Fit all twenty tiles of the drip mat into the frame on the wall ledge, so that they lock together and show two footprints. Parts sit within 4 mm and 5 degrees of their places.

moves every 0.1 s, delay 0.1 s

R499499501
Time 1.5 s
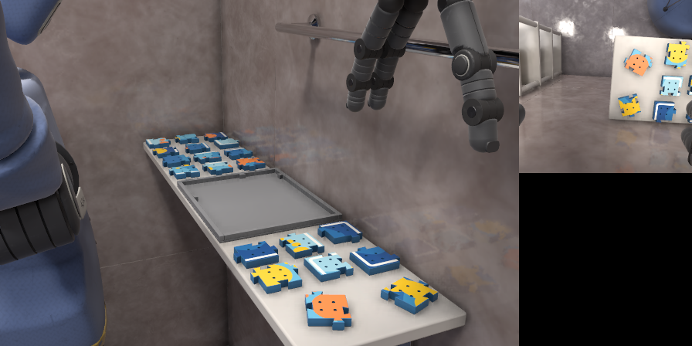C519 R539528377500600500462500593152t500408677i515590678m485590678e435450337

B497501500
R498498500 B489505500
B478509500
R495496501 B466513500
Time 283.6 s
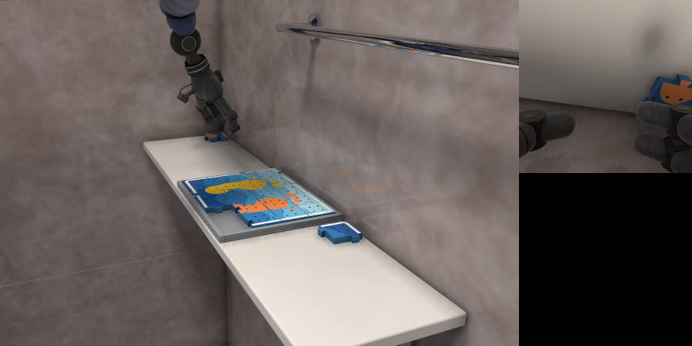C519 R476587596536590526450495587053t500461663i515537664m485537663e471477470

R496502526502508495500
R499504513501504497500
R501503504
R500501500
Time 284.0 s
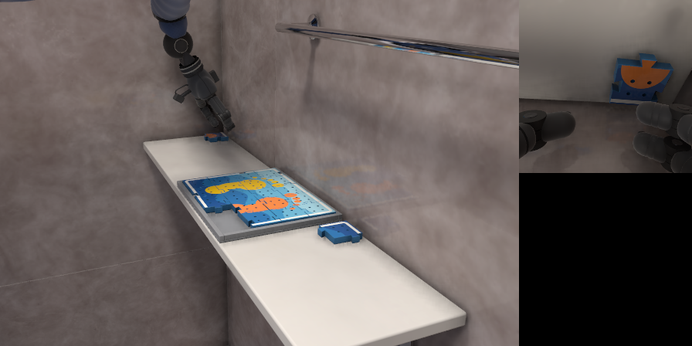C519 R476588605542588523460495591053t500461663i515537664m485537663e463479485

hold
hold
hold
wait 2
R500499499
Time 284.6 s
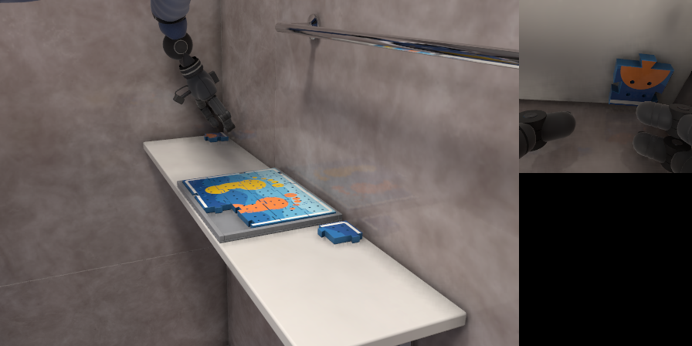C519 R476588605542587523459495591053t500461663i515537664m485537663e463480485

hold
hold
hold
R500505500500501499500
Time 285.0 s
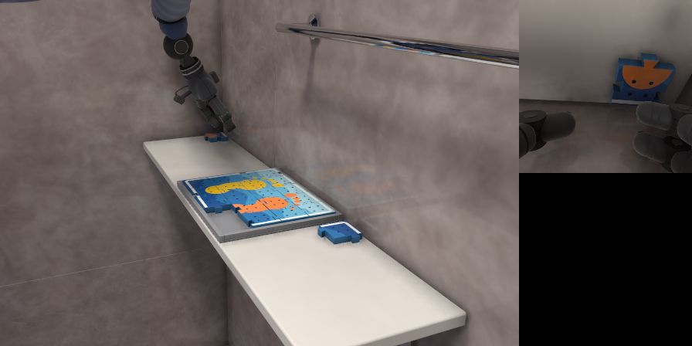C519 R476589605542587523459495591053t500461663i515537664m485537663e463480485

R501512500
R501513500
R501508500
R500504499
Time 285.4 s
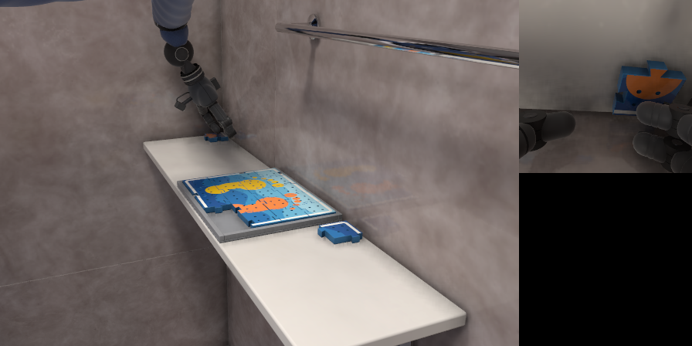C519 R477593605543587523460496592053t500461663i515537664m485537663e463483486

R499502499
R498502496
R496501493
R493501486i500500501
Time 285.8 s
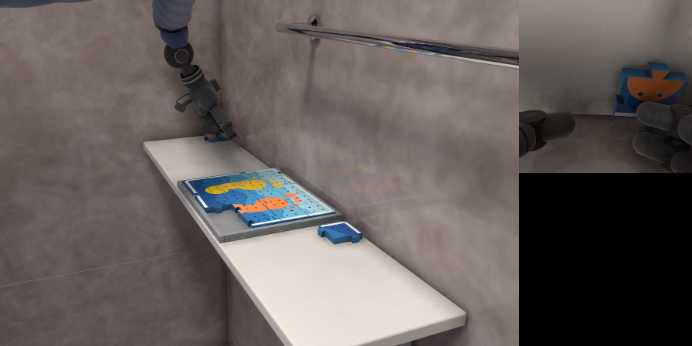C519 R477594604543587523460495592053t500461663i515537663m485537663e463483485

R490501481
R488500477e507496487
R488500475
R488501476i500500501
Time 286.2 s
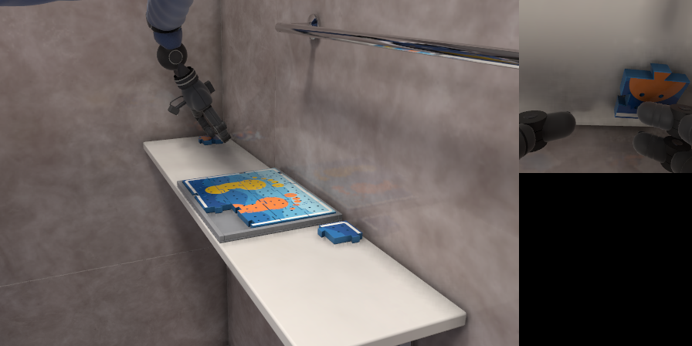C519 R473594596543587524460495592053t500461663i515537663m485537663e466482480

R489502476i500499501
R489502476
R489502477i500499502
R489502478
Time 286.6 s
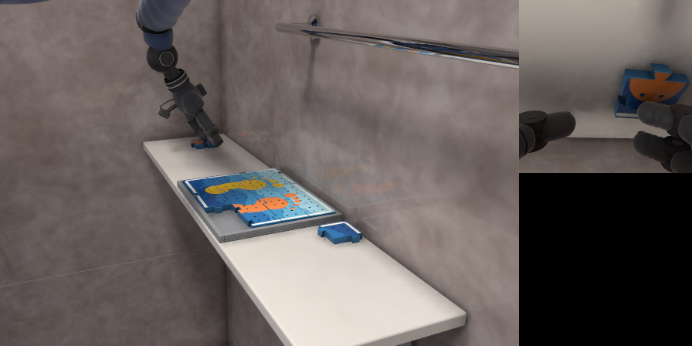C519 R468594586543587524460494592053t500461663i515538663m485537663e470481473

R490502479e504497490
R493502483e501492495
R495501489e498488500
R496498494i500498501e496485503
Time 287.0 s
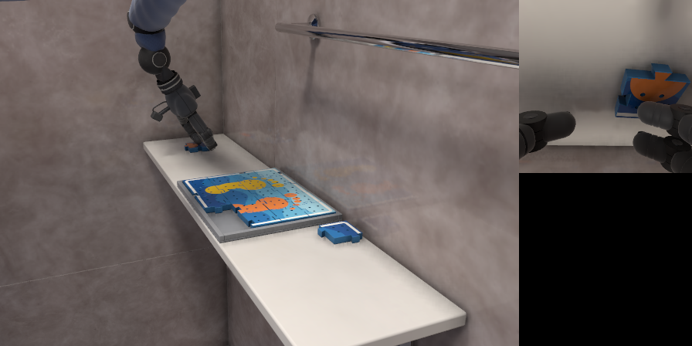C519 R465594578543587524460494592053t500461663i515538664m485537663e471478468

R498495498e495484504
R498490501e496487503
R498486501i500500499
R498489500
